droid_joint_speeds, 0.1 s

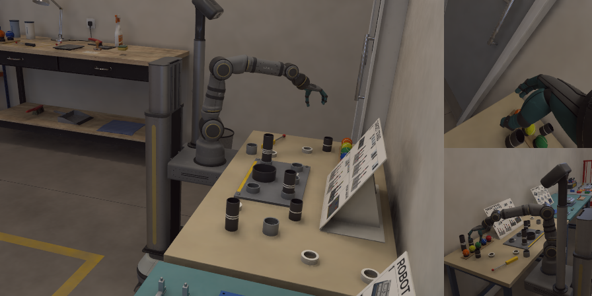R joints -25 -1 5 99 0 30 13, 479 263 194, 16 24 -96, 91 33 24, 56, tips 13 5 105, 18 73 105, 3 73 105. Torso joints 355. Base. Camera 584 -1758 701, -24 90 -36, 96 28 5

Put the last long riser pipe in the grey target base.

[0.06, 0.11, -0.05, -0.25, -0.16, 0.07, 0.42, 0.30, 0.000, 0.000, 0.000, 0.000, 0.000, 0.000, 0.000, 0.000, 0.000, 0.000, 0.000, 0.000, 0.00]
